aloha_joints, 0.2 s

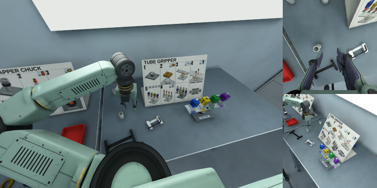R joints -68 100 68 137 67 97 -55, 528 -14 119, 0 0 -100, -29 -96 0, 42. Torso joints 611. Base. Head -12 48. Camera 233 -16 539, 65 -14 -74, -21 -98 0
[-1.189, 1.749, 1.185, 2.385, 1.164, 1.695, -0.968, 0.35, 0.611, 0.000, 0.000, 0.000, -0.211, 0.837]

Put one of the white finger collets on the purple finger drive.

[-1.279, 1.716, 1.239, 2.377, 1.228, 1.691, -0.824, 0.35, 0.612, 0.000, 0.000, 0.000, -0.212, 0.836]
